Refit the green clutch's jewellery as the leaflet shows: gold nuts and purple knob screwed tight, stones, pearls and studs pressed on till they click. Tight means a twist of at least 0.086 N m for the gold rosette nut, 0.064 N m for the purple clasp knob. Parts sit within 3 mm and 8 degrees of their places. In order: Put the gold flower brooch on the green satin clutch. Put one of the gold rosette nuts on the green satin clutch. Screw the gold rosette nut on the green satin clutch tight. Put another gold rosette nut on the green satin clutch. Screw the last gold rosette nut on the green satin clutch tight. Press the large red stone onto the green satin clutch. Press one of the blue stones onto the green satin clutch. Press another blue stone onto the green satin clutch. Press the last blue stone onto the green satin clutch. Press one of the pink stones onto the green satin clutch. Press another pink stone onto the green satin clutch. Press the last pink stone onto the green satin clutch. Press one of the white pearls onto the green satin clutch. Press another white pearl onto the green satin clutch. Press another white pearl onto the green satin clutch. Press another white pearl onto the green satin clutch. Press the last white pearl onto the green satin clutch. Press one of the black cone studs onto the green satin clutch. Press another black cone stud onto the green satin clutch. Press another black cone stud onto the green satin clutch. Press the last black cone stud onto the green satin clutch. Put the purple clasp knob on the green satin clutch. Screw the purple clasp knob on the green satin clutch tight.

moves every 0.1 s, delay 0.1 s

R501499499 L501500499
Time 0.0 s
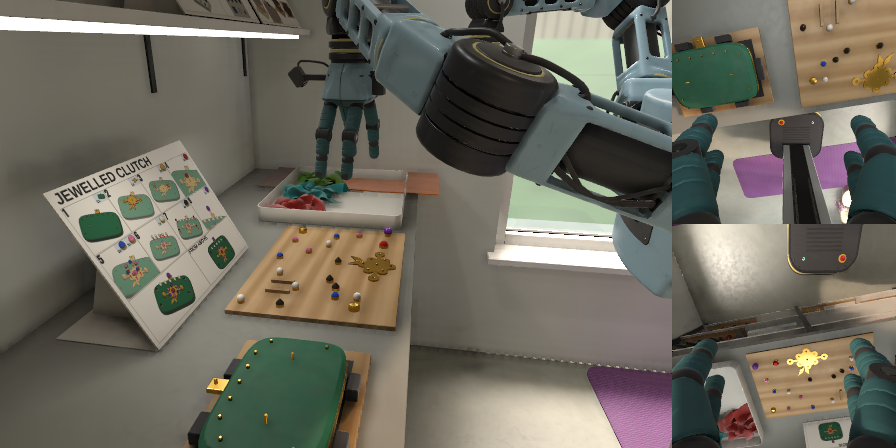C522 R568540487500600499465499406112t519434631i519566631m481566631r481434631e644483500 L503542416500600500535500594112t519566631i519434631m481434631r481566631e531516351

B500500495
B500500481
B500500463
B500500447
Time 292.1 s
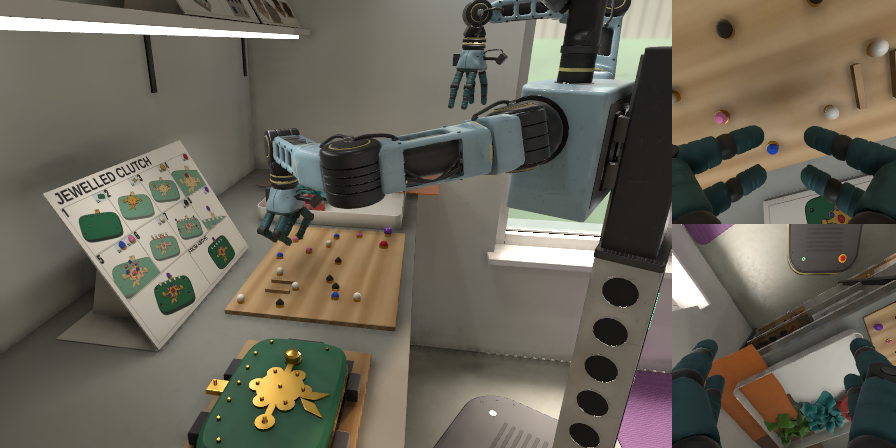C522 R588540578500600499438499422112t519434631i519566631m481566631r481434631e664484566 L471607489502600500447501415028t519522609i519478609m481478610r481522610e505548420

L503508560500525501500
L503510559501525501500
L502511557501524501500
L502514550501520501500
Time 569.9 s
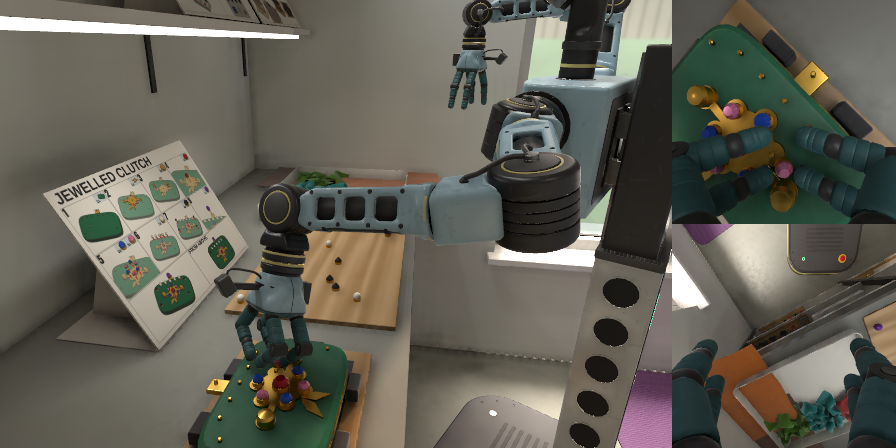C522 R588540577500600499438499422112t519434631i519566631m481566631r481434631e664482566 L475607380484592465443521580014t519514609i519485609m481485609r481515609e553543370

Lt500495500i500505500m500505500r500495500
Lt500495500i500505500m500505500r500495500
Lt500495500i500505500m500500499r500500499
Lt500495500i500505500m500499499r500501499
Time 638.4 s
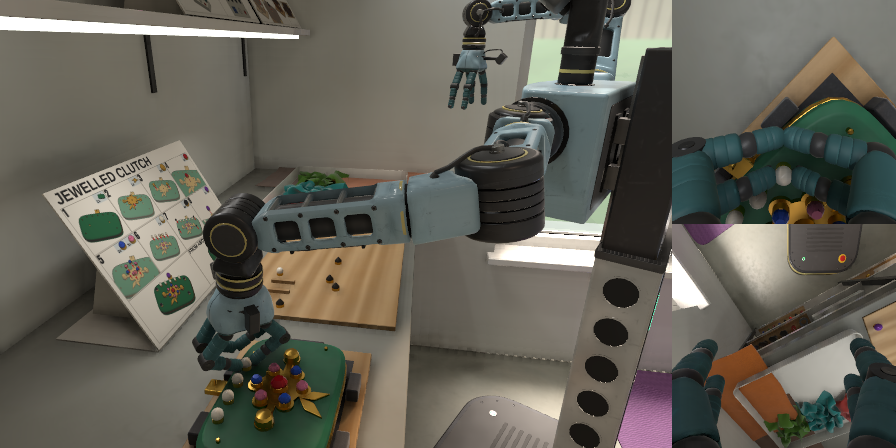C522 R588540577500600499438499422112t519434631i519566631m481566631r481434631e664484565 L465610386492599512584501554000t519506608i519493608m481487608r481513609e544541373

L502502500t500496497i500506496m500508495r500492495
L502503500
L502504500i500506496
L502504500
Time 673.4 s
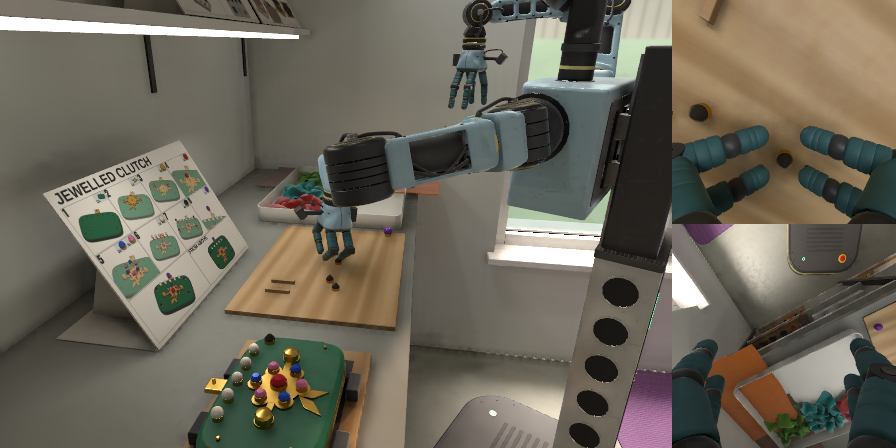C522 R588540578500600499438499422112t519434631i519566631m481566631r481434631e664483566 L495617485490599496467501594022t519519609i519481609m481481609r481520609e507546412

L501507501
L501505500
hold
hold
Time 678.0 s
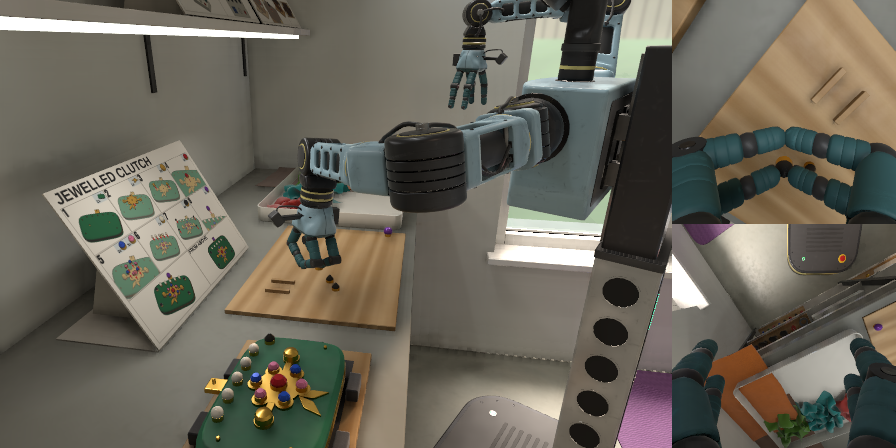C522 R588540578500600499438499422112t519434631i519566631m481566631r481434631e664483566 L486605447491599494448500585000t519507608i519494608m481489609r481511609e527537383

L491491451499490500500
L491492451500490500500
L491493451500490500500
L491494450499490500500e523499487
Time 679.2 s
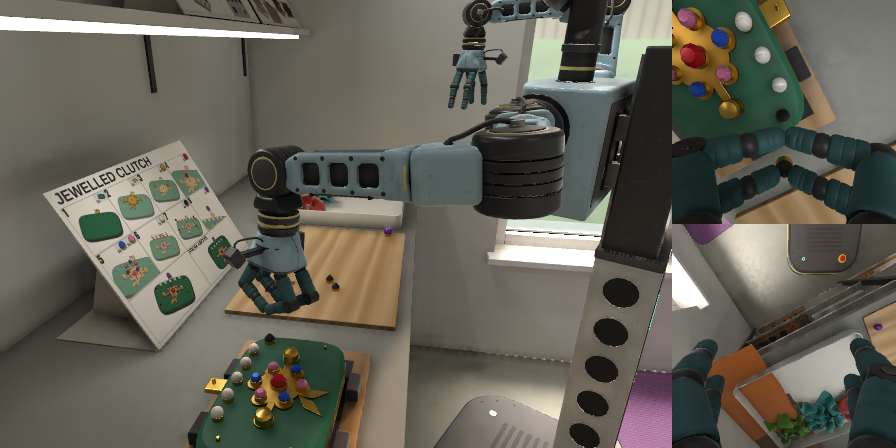C522 R588540577500600499438499422112t519434631i519566631m481566631r481434631e664483566 L475599399494599492423501564000t519507608i519494608m481489609r481511609e548535371

L490497450499490500500
L491497449499490500500
L490497449499490501500
L489497450499491501500
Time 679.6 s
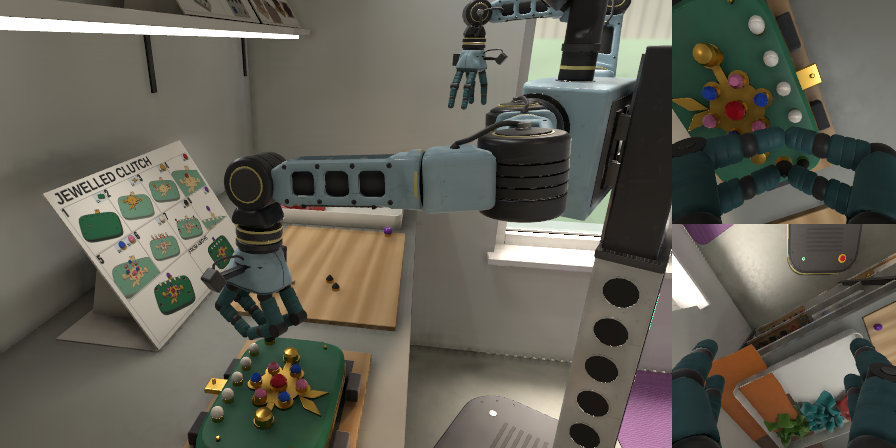C522 R588540577500600499438499422112t519434631i519566631m481566631r481434631e664483566 L472598382495599491417501555000t519507608i519494608m481490609r481511609e549535371

L489498451499491501500
L489499451499491500500
L489501450499490500500e485505506
L489503451499490501500
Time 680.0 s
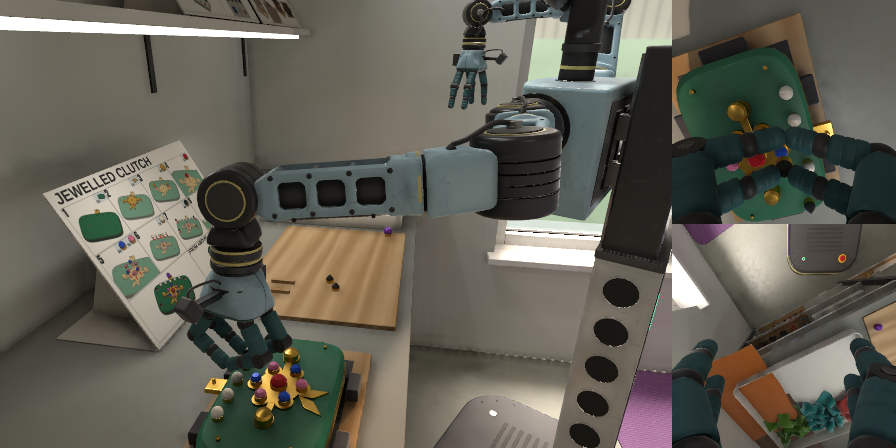C522 R588540577500600499438499422112t519434631i519566631m481566631r481434631e664483566 L468597366496599490411501546000t519507608i519494608m481490609r481511609e546535372

L490508455499491501500
L492512461499493501500
L495516472
L496518482
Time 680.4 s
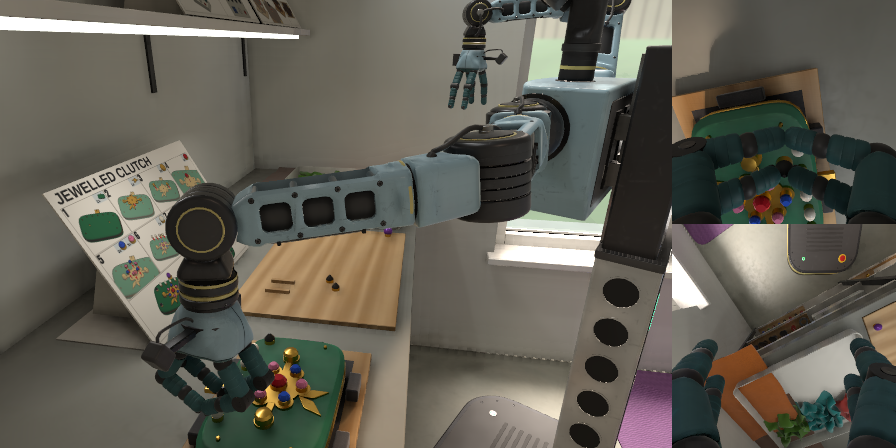C522 R588540577499600499438499422112t519434631i519566631m481566631r481434631e664483566 L464600351497600490407501537000t519507608i519494608m481490609r481511609e540537375

L498517491
L500514496
L501509499
hold
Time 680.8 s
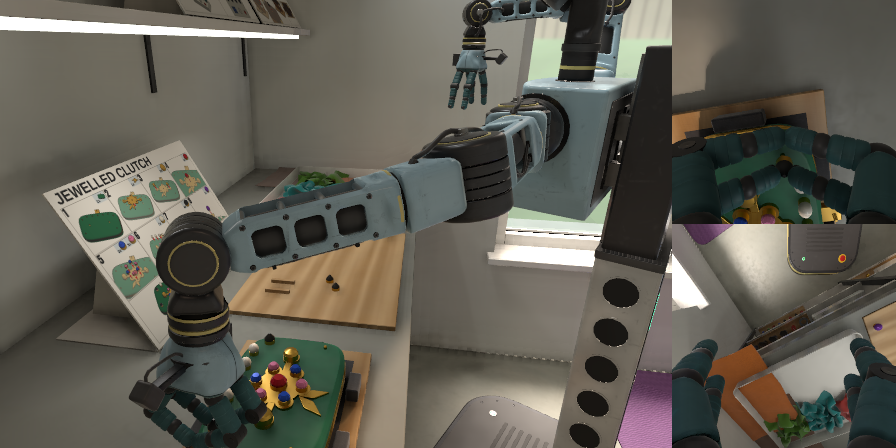C522 R588540577500600499438499422112t519434631i519566631m481566631r481434631e664483566 L463606346497599490406501535000t519507608i519494608m481490609r481511609e536538377

hold
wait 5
L502499501
hold
hold
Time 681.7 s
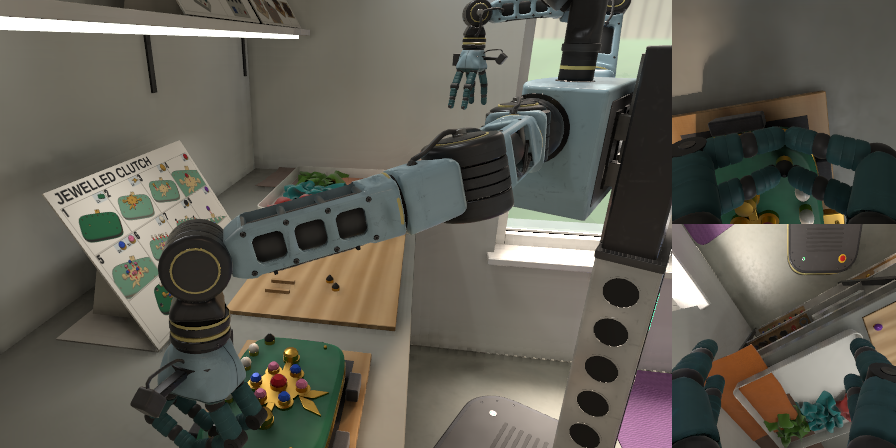C522 R588540577500600499438499422112t519434631i519566631m481566631r481434631e664483566 L463607346497599489406501535000t519507608i519494608m481490609r481511609e536538377

hold
L502500501503500499500
L502501501505500498500
L502502501505500498500
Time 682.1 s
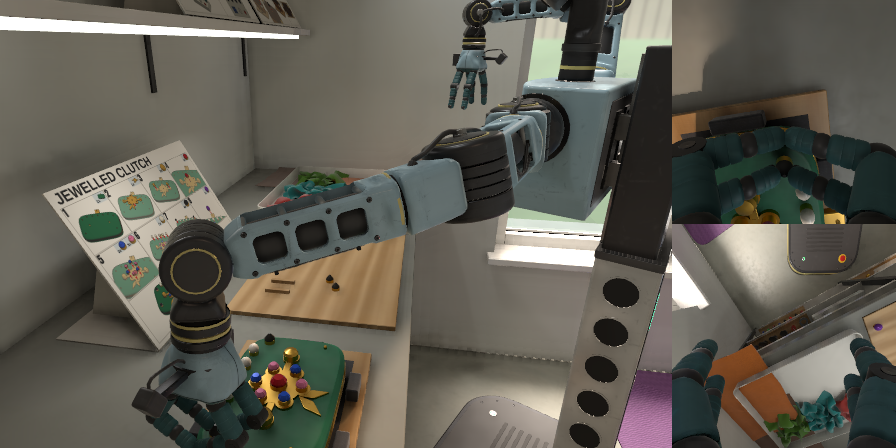C522 R588540577500600499438499422112t519434631i519566631m481566631r481434631e664483566 L463607346497600491406501535000t519507608i519494608m481490609r481511609e536538377

L502503501
L502503500
L502503500
hold
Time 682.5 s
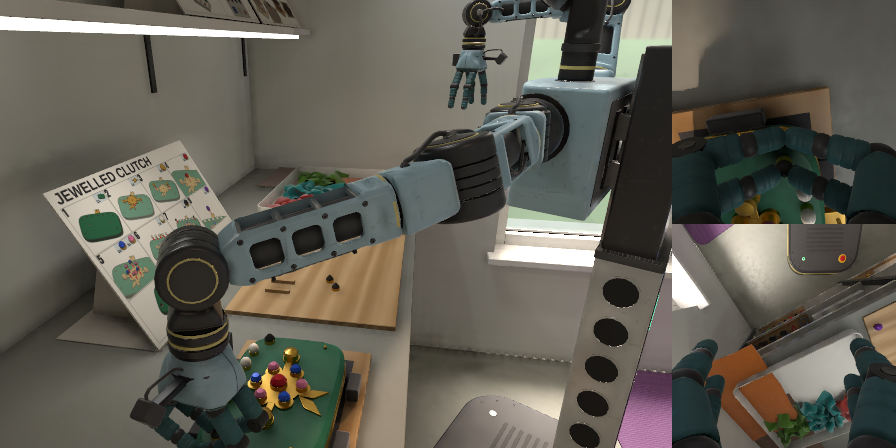C522 R588540577500600499438499422112t519434631i519566631m481566631r481434631e664483566 L464608346499600494406501535000t519507608i519494608m481490609r481511609e534538378

hold
hold
L501501500t500499499i500502498m500505496r500495496
L501502500t500498499i500503498m500506496r500494496
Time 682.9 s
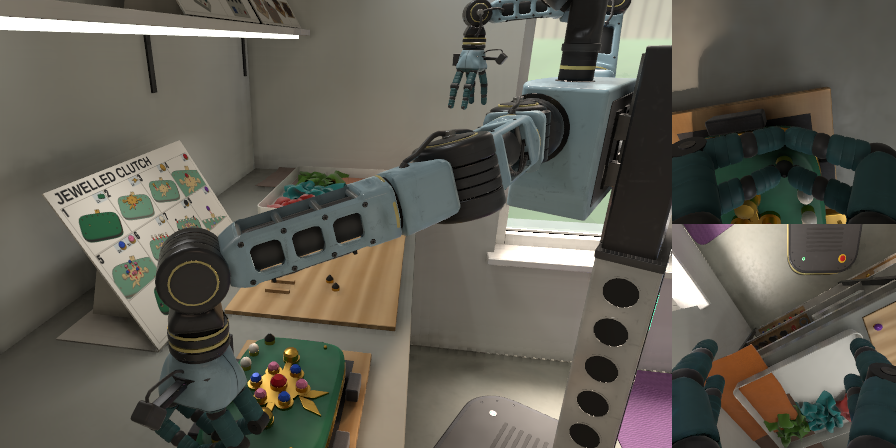C522 R588540577500600499438499422112t519434631i519566631m481566631r481434631e664483566 L464609346499600494406501535000t519507608i519494608m481490609r481511609e534538378

L501503500
L501504500
L501504500
L501505500
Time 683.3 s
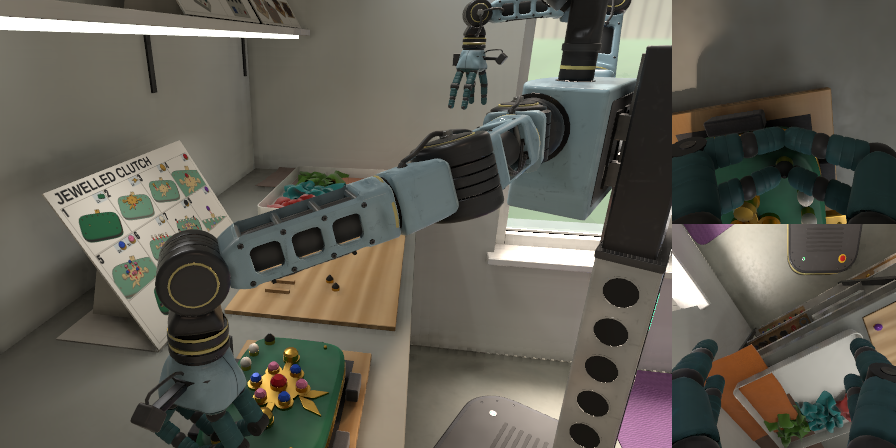C522 R588540577500600499438499422112t519434631i519566631m481566631r481434631e664483566 L464609346499600495406501535000t519507607i519494607m481490609r481511608e533538379

hold
L501504500
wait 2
L501502500t500499500i500502499m500505498r500494498
L501501500i500501499r500495499
L501499500t500499500m500504499
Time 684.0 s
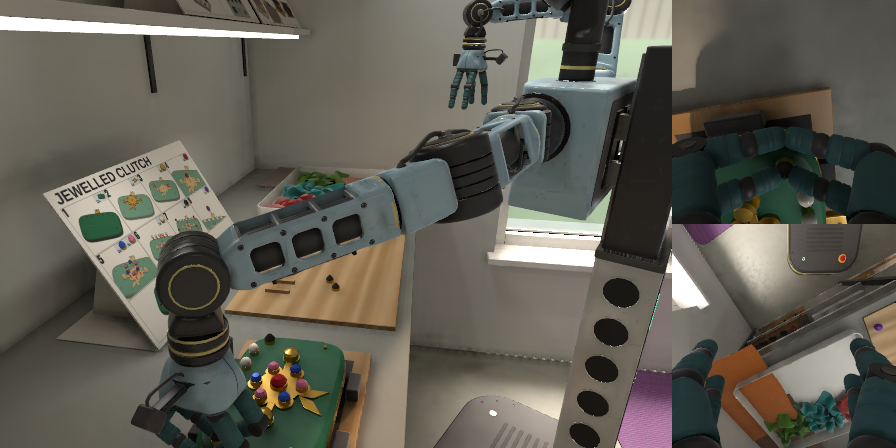C522 R589540578500600499438499422112t519434631i519566631m481566631r481434631e664483566 L464609346499600495406501535000t519507608i519494608m481490608r481511608e533539379

L501498500t500500499i500501499r500496499
L501497500t500500499m500503499
L501496500t500501500i500500499
hold
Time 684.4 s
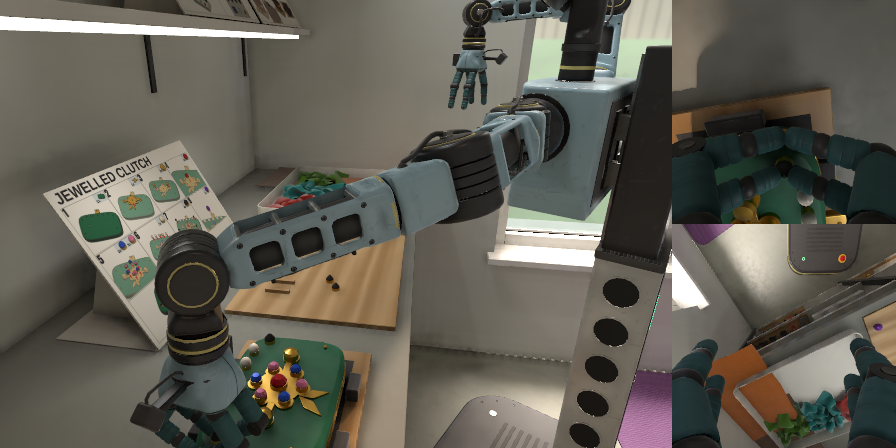C522 R588540577500600499438499422112t519434631i519566631m481566631r481434631e664483566 L464609346499600494406501535000t519507608i519494608m481490609r481511609e533538379

Lr500497498
Li500501500r500497498
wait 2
L502497500
L502496500
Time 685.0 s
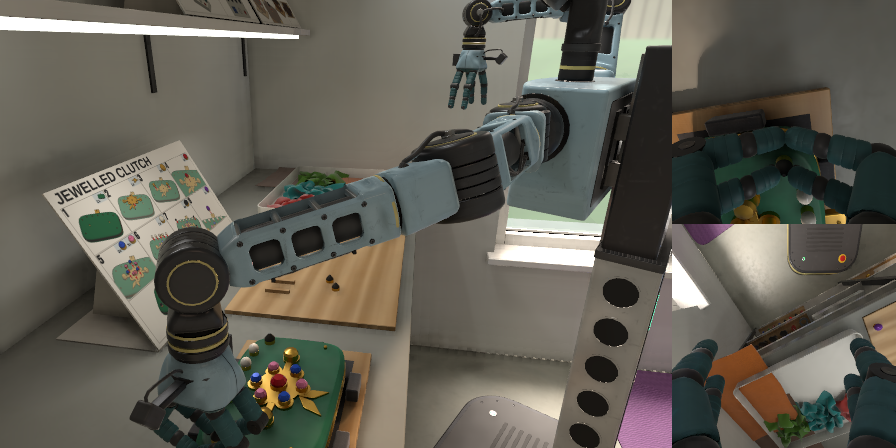C522 R588540577500600499438499422112t519434631i519566631m481566631r481434631e664483566 L464609346499600494406501535000t519508608i519493608m481489610r481511609e534538378

L502496500
L501496500t500499500
hold
Lr500499500
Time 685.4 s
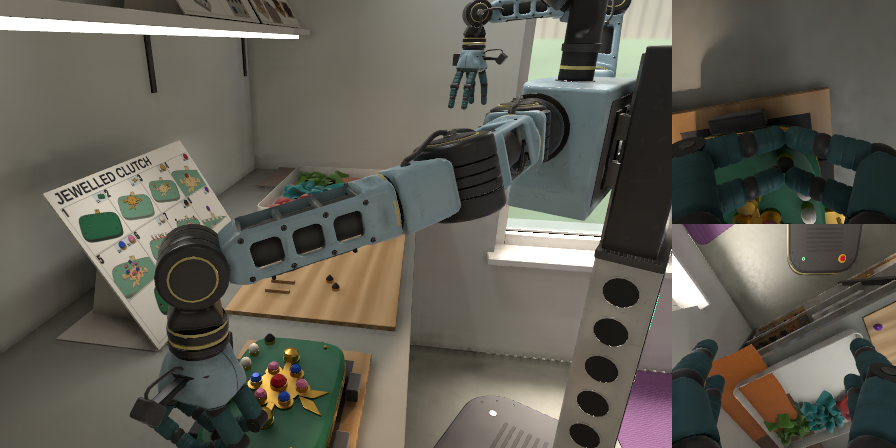C522 R588540577500600499438499422112t519434631i519566631m481566631r481434631e664483566 L464608346499600494406501535000t519508608i519493608m481492608r481508608e534538378

Lt500499500
Lm500501500
hold
Lr500499500
L502497500t500501500i500500499m500499500r500501500
L502493500t500505501i500495501m500495501r500505501
L502488502t500510501i500490501m500490501r500510501
L502484504t500510500i500489501m500489501r500510501
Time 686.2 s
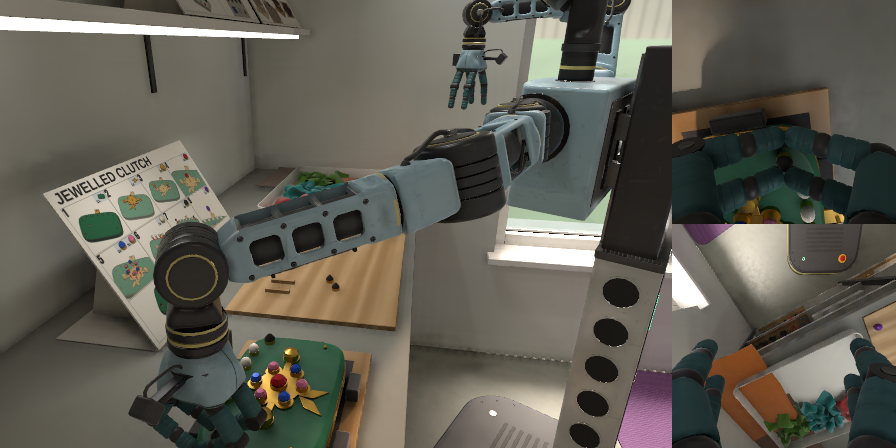C522 R588540577500600499438499422112t519434631i519566631m481566631r481434631e664483566 L464607346499600494406501535000t519509609i519492608m481492608r481509608e534538378

L505481511500499500500t500507500
L508480521500497500500e519498489
L513482535500495500500i500498500
L518485548500493500500
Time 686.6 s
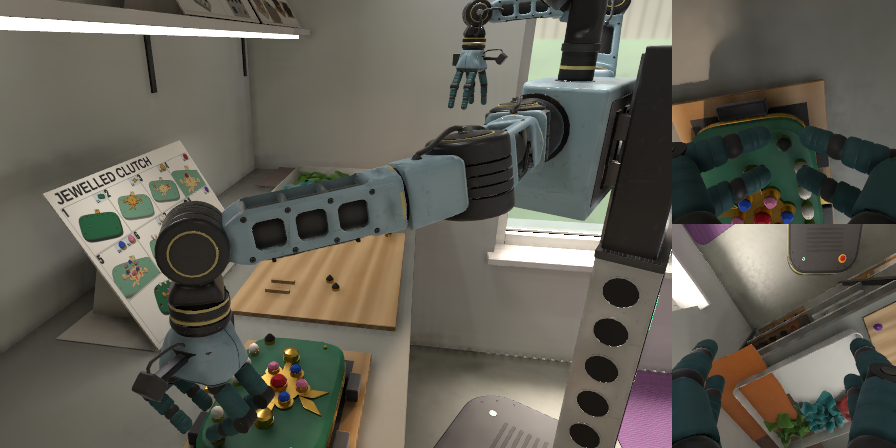C522 R588540577500600499438499422112t519434631i519566631m481566631r481434631e664483566 L465602349499600494406501534020t519519609i519482609m481481609r481518609e538537376

L521489558500491500500
L523493563500490500500
L523496565501489500500e519499493
L524499564501489499500e514500495
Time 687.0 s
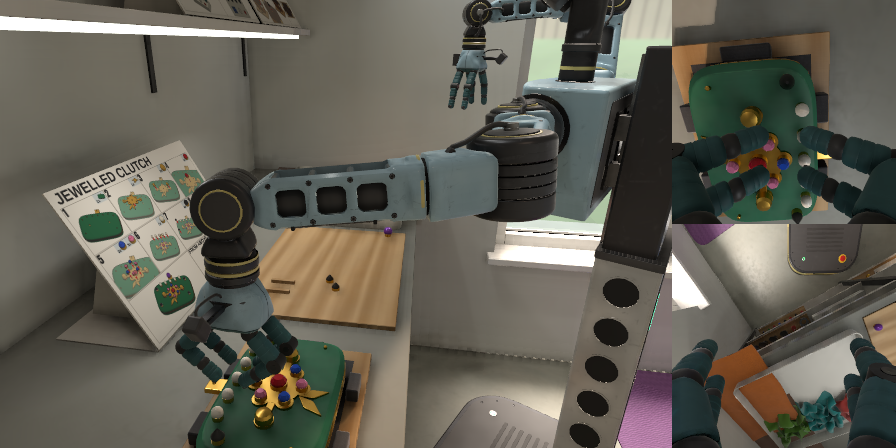C522 R588540577500600499438499422112t519434631i519566631m481566631r481434631e664483566 L470598366498600493403500526021t519519609i519481609m481481609r481519609e547535372

L524500563501489499500e509502497
L523502563501489499500
L522504564501489499500
L522505564501489499500
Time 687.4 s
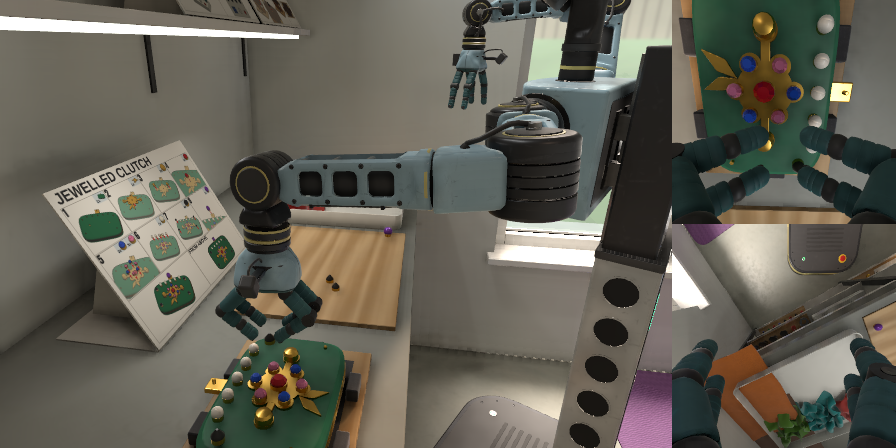C522 R588540577500600499438499422112t519434631i519566631m481566631r481434631e664483566 L477597386499600492401500514021t519519609i519481609m481481609r481519609e551535370

L523505564501489499500
L523505564501490500500e487503504
L523506564501490500500e483505506
L523508563501489500500
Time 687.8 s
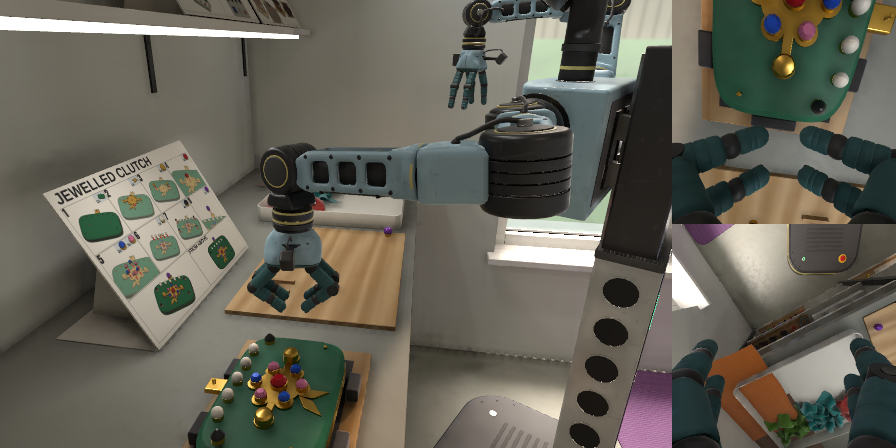C522 R588540577500600499438499422112t519434631i519566631m481566631r481434631e664483566 L484599406500600492400500502021t519519609i519481609m481481609r481519609e549535371

L523510562501489499500
L524511563501489499500
L524514564501489499500
L523518564501489499500
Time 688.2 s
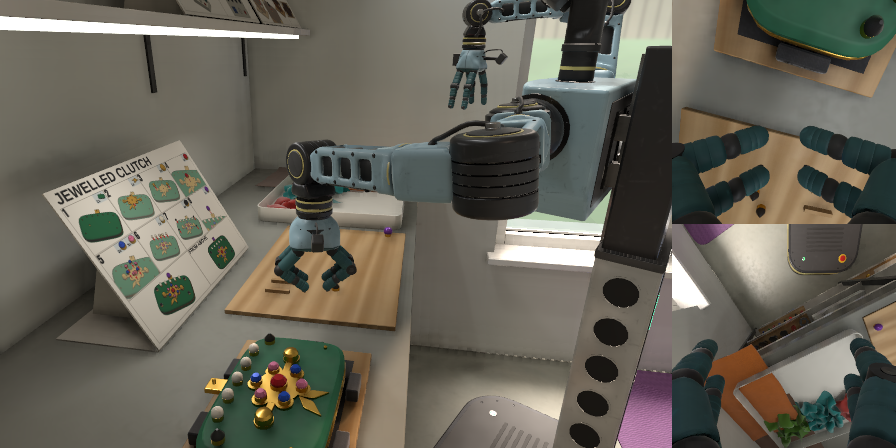C522 R588540577500600499438499422112t519434631i519566631m481566631r481434631e664483566 L491602427501600492401500490021t519519609i519481609m481481609r481519609e541536374

L521522559501490499500
L518524550501491500500
L514524537501493500500
L510523523
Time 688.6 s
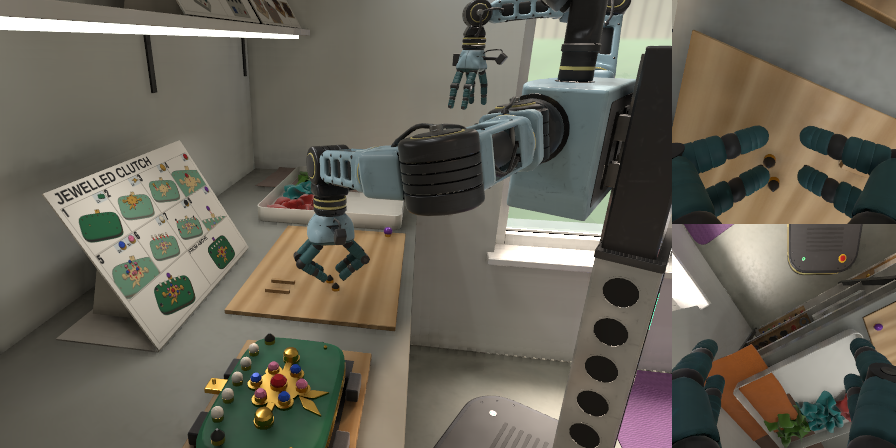C522 R588540578500600499438499422112t519434631i519566631m481566631r481434631e664483566 L497608446502600492402500478021t519519609i519481609m481481609r481519609e528538382

L506518512
hold
hold
hold
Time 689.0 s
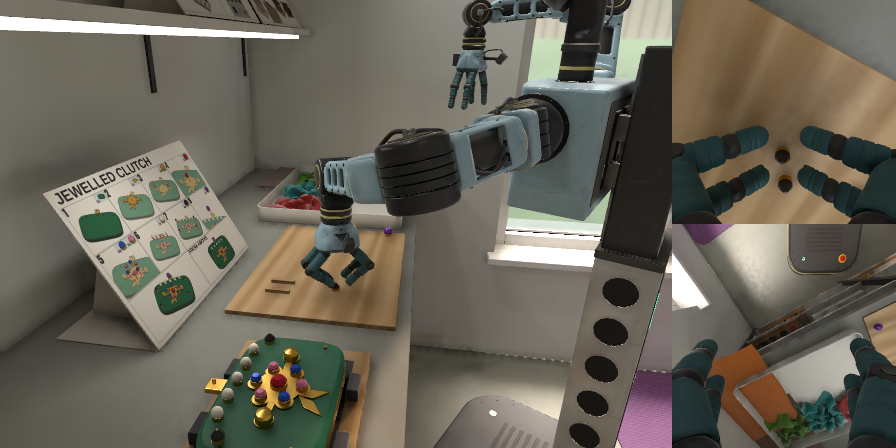C522 R588540578500600499438499422112t519434631i519566631m481566631r481434631e664483566 L499615452502600493403500475021t519519609i519481609m481481609r481519609e524540386

L501500500
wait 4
L501500499
hold
hold
L501501500
L501504500
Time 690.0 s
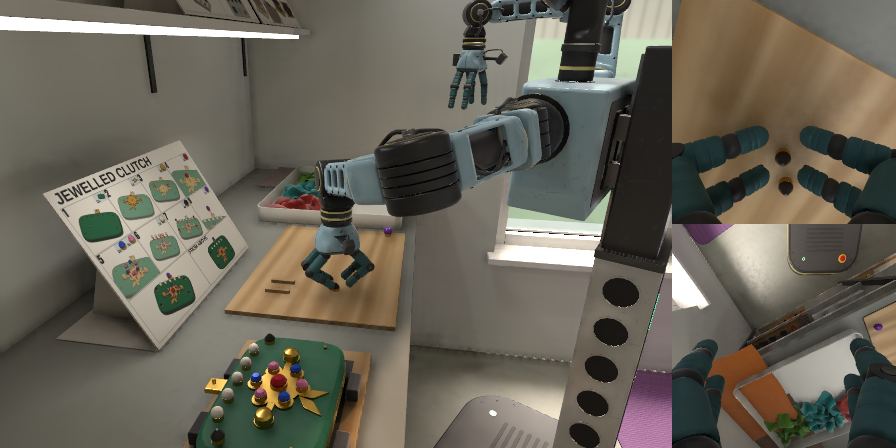C522 R588540578500600499438499422112t519434631i519566631m481566631r481434631e664483566 L499615452502600493403501475021t519519609i519481609m481481609r481519609e524540386

L501507500
L501509500
L501509500
L501507500
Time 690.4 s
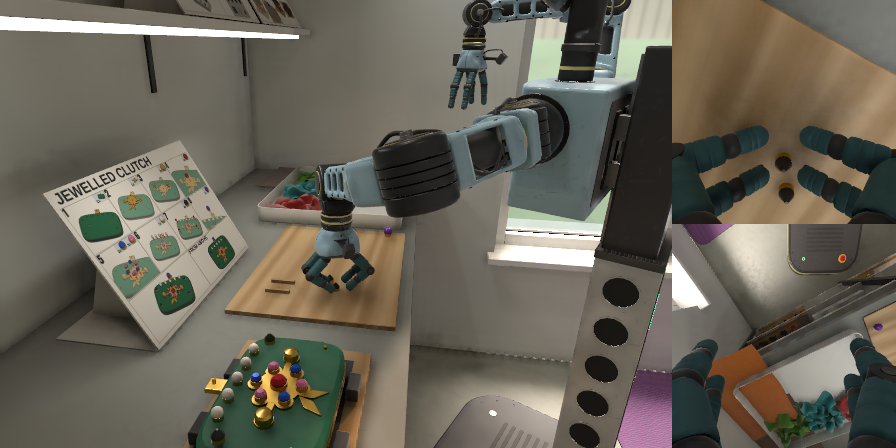C522 R588540578500600499438499422112t519434631i519566631m481566631r481434631e664483566 L499618452503600493403501475021t519519609i519481609m481481609r481519609e523540387

L501505500
hold
hold
hold
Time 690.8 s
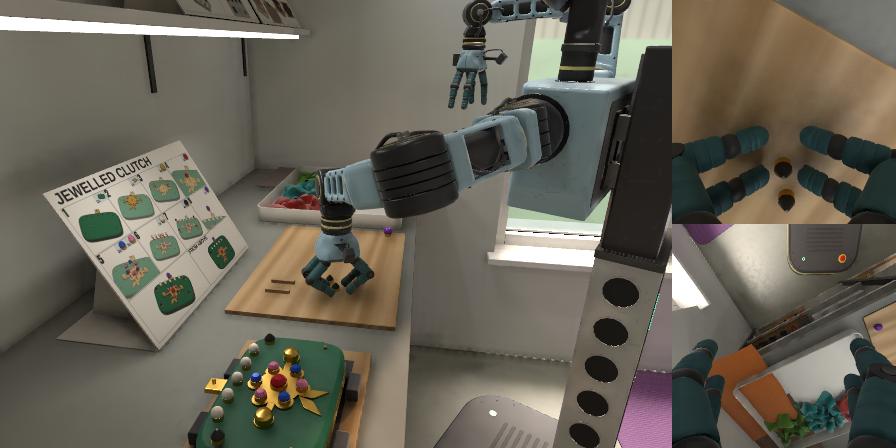C522 R588540578500600499438499422112t519434631i519566631m481566631r481434631e664483566 L499620452502600493403501475021t519519609i519481609m481481609r481519609e523540387

hold
Lt500495500i500505500m500505500r500495500
L501499501
Lt500495500i500505500m500505500r500495500
Lt500495500i500505500m500505500r500495500
Lt500495500i500505500m500505500r500495500
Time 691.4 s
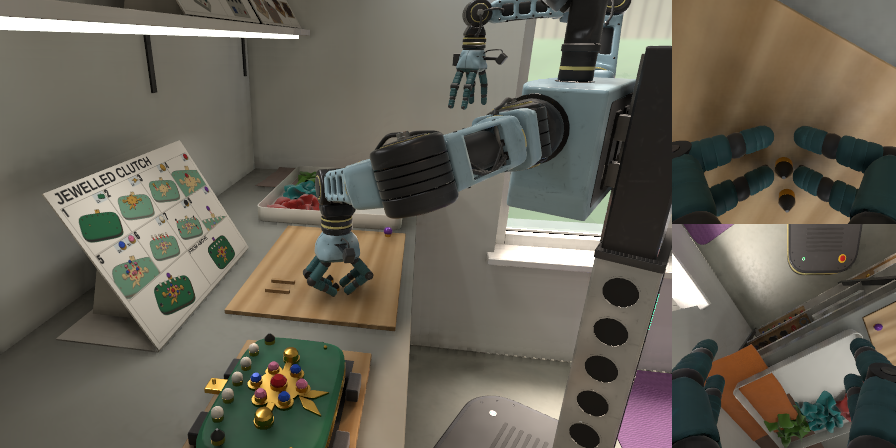C522 R588540578500600499438499422112t519434631i519566631m481566631r481434631e664483566 L499620452502600493403501475012t519514609i519485609m481485609r481515609e523540387

Lt500495500i500505500m500505500r500495500
Lt500495500i500505500m500505500r500495500
Lt500495500i500505500m500499500r500501500
Lt500496500i500505500m500499499r500501499
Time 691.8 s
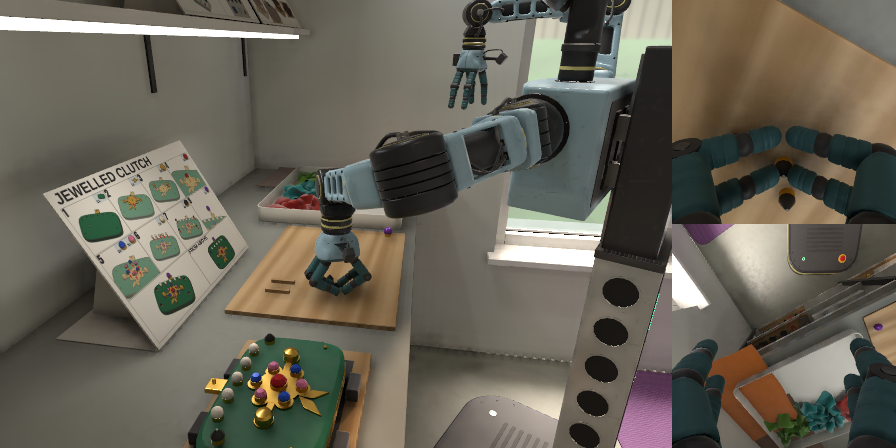C522 R588540578500600499438499422112t519434631i519566631m481566631r481434631e664483566 L499619452502600493403501475001t519508609i519491609m481489610r481511610e523540387

Lt500500498i500501498m500503497r500496497
Lt500499498i500502497m500506497r500494497
hold
L501500500t500499499
Li500502498r500495497
Lm500505497
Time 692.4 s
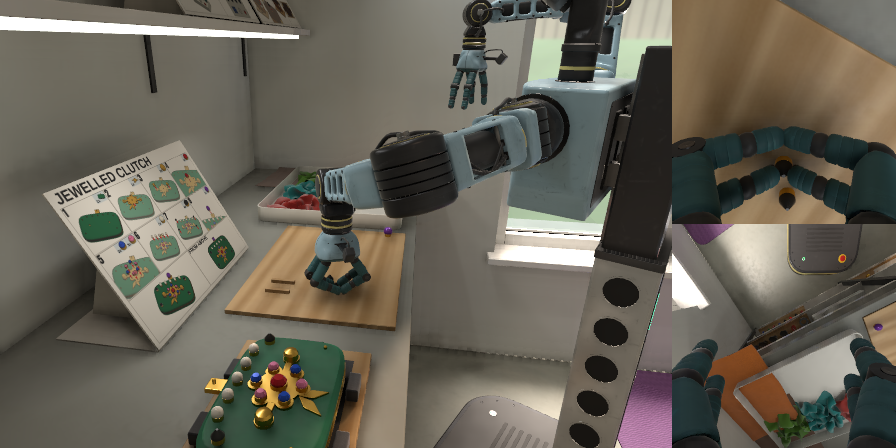C522 R588540578500600499438499422112t519434631i519566631m481566631r481434631e664483566 L499619452502600493403501475000t519506608i519493608m481489609r481511609e523540387

hold
L500499500
L501498500
L501495500
L501492500
L501491500
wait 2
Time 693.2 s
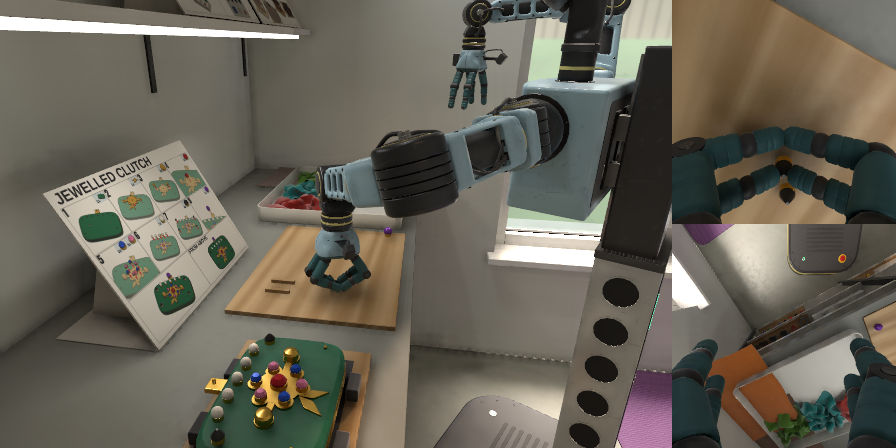C522 R588540578500600499438499422112t519434631i519566631m481566631r481434631e664483566 L500618452503600493403501475000t519506608i519493608m481489609r481511609e523540387

hold
hold
L500496498
L500492496
L499487491
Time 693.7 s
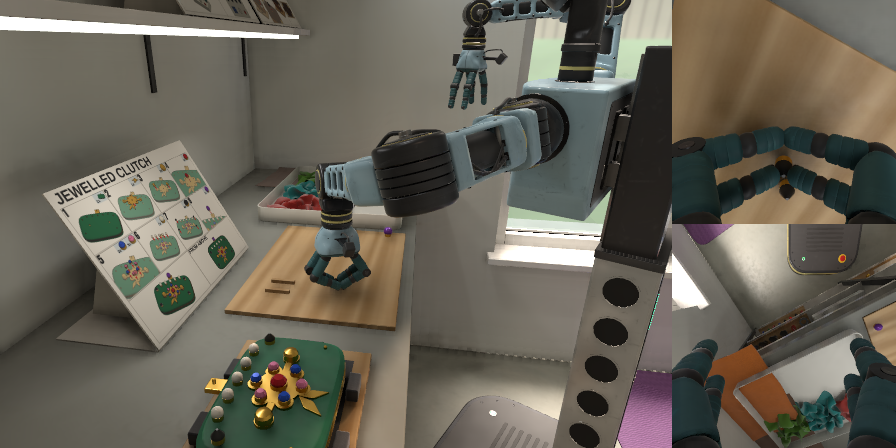C522 R588540578500600499438499422112t519434631i519566631m481566631r481434631e664483566 L499617452502600493403501475000t519506608i519493608m481489609r481511609e523540387

L499485486
L498484479
L497485472500499500500
L495485465500498500500e526495480
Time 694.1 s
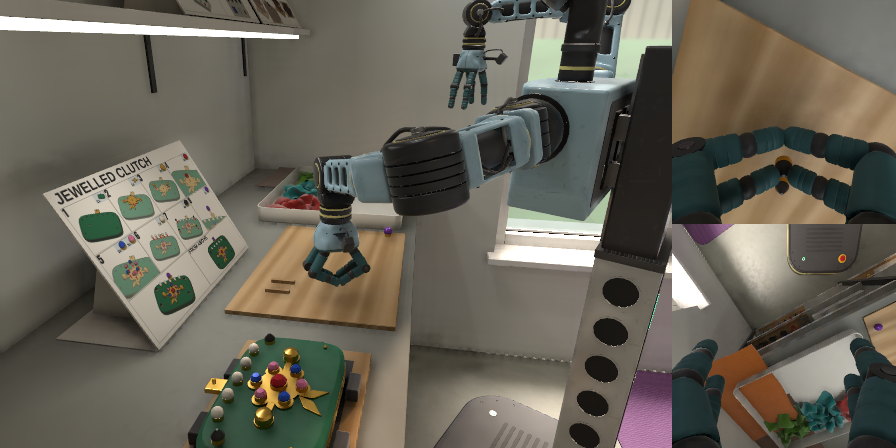C522 R588540578500600499438499422112t519434631i519566631m481566631r481434631e664483566 L499613449502600493403500475000t519506608i519493608m481489609r481511609e527538384

L495485459500497500500e531496479
L494486455499497500500e533496479
L494487453499496500500e533496481
L494488452499496500500
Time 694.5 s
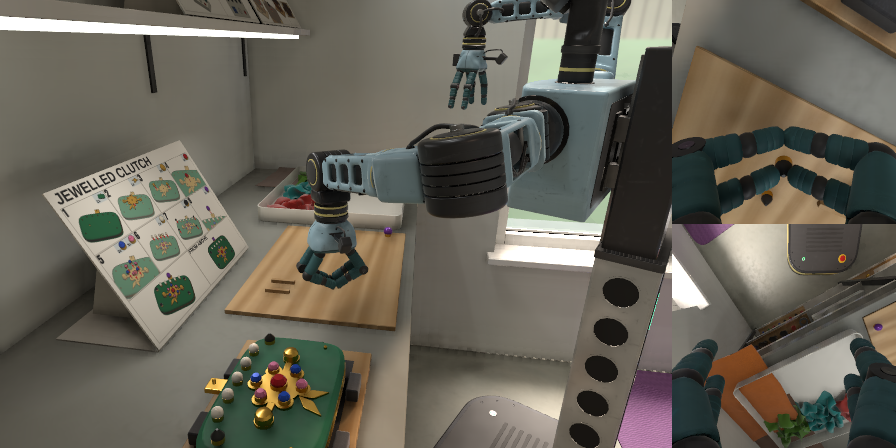C522 R588540578500600499438499422112t519434631i519566631m481566631r481434631e664484566 L497608436502600494404501472000t519506608i519493608m481489609r481511609e536537377

L494489452500496500500
L495490452500497500500
L495490452500497500500
L495490451499497500500
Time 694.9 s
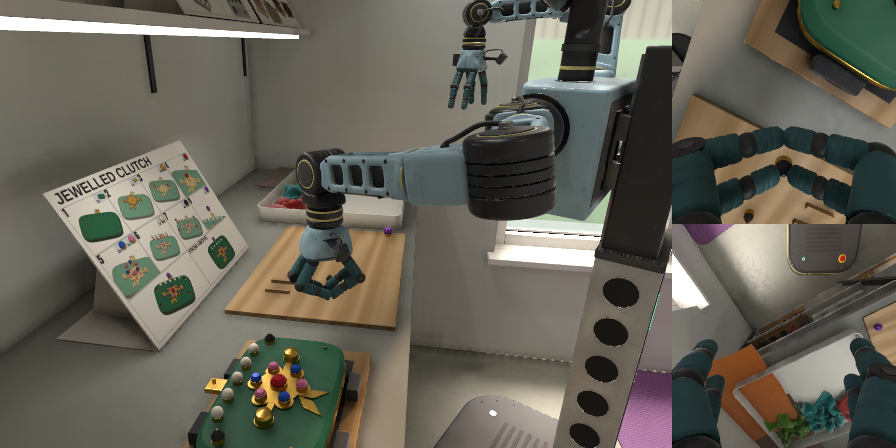C522 R588540577500600499438499422112t519434631i519566631m481566631r481434631e664483566 L495604421503600494405501468000t519506608i519493608m481489609r481511609e547535372

L496490451499496500500
L497491451499496500500e524499494
L498491452499496500500e522500495
L497492452499497500500e519501496
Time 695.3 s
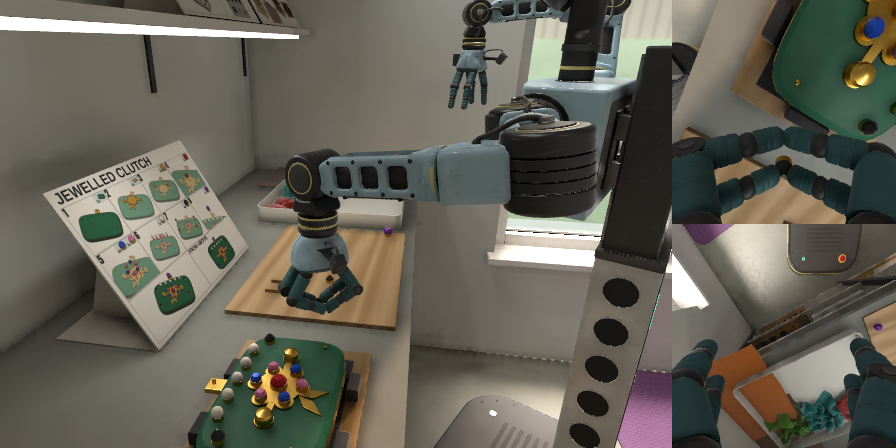C522 R588540577500600499438499422112t519434631i519566631m481566631r481434631e664483566 L493601405504600494406501465000t519506608i519493608m481489609r481511609e556533369

L497492452499497500500
L498493451499497500500
L498493451500496501500
L498493452500496501500
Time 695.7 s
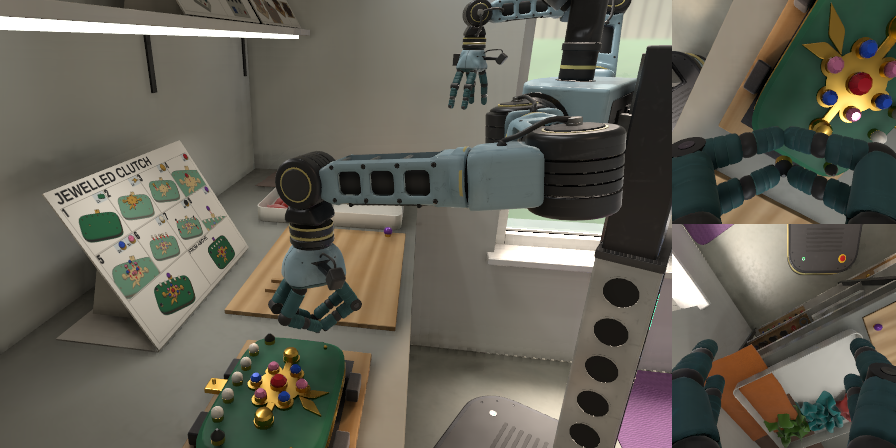C522 R588540577500600499438499422112t519434631i519566631m481566631r481434631e664483566 L492599389504600494408501461000t519506608i519493608m481489609r481511609e561533368

L497494452499496501500e507501499
L497495451499497500500
L497496450499497500500
L498497450499497500500
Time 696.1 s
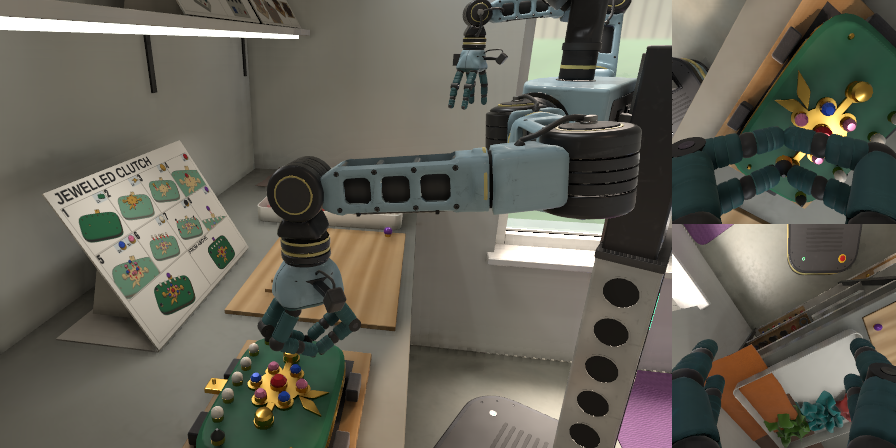C522 R588540577500600499438499422112t519434631i519566631m481566631r481434631e664483566 L491597373504600494410501457000t519506608i519493608m481489609r481511609e564533368

L498498450499496500500
L499500451499496500500e494502501
L499503453499496501500e493505501
Re500502499 L500508458499497501500
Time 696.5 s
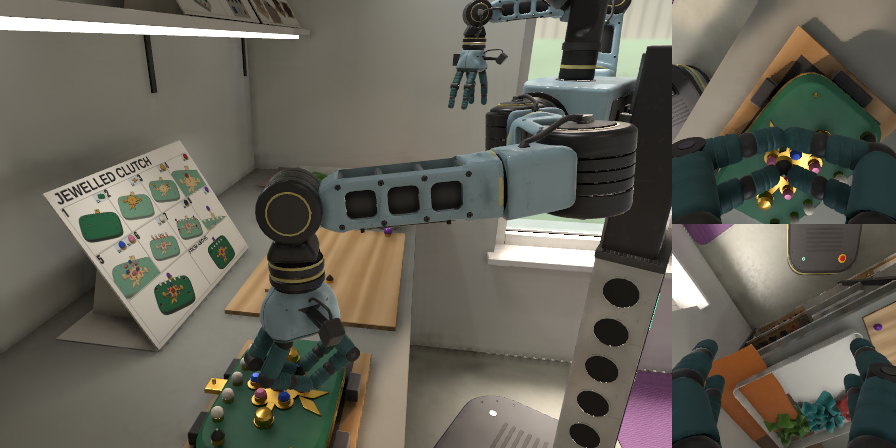C522 R588540577500600499438499422112t519434631i519566631m481566631r481434631e664483566 L490597357505600495411502454000t519506608i519493608m481489609r481511609e563533368

L500512464499497501500
L501517474e492506500
Re500499501 L501520484
L501519493e496508500
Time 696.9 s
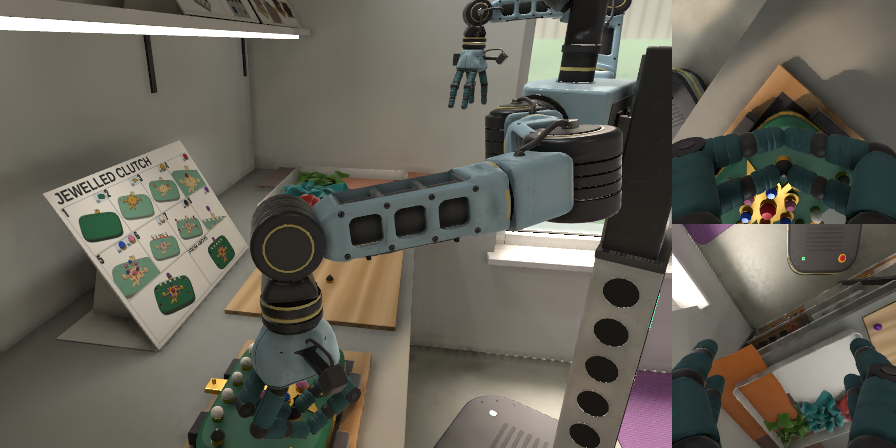C522 R588540577499600499438499422112t519434631i519566631m481566631r481434631e664483566 L489600344504600495413501451000t519506608i519493608m481489609r481511609e560535368

L500515498
L500508500
hold
L501501501
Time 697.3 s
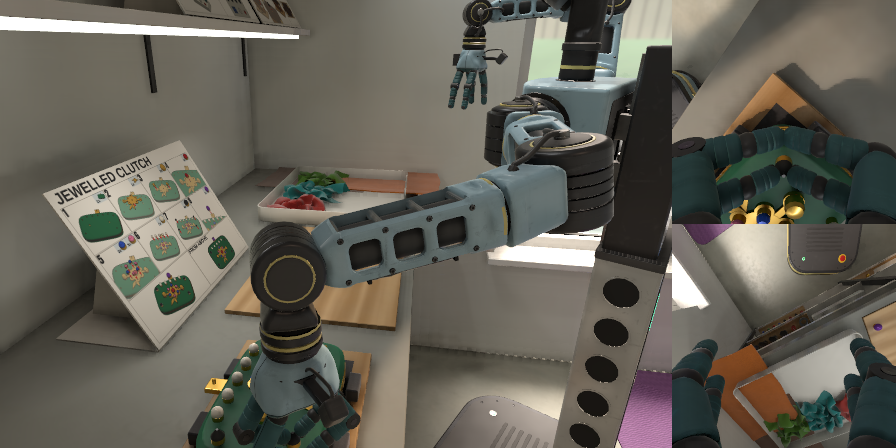C522 R588540577500600499438499422112t519434631i519566631m481566631r481434631e664483566 L489606342504600494413501451000t519506608i519493608m481489609r481511609e559537368

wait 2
L501499500
L501500500
L500501501
L499502501
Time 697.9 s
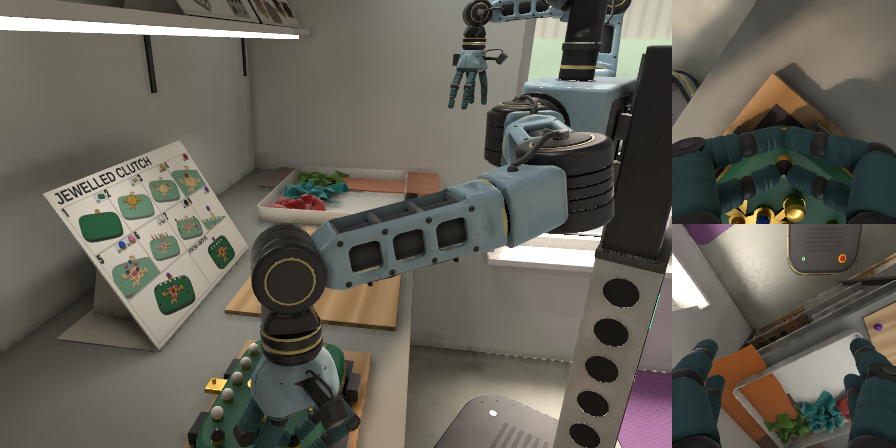C522 R588540577500600499438499422112t519434631i519566631m481566631r481434631e664483566 L489606342504600494413501451000t519506608i519493608m481489609r481511609e559537368

L499503501
L500504501
L501504501
hold
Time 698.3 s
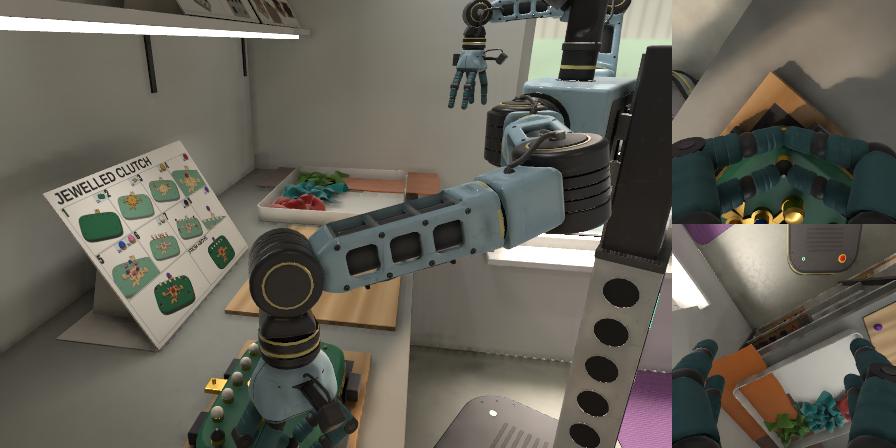C522 R588540577500600499438499422112t519434631i519566631m481566631r481434631e664483566 L489608343504600494413501451000t519506608i519493608m481489609r481511609e558537368

hold
hold
hold
L501499500
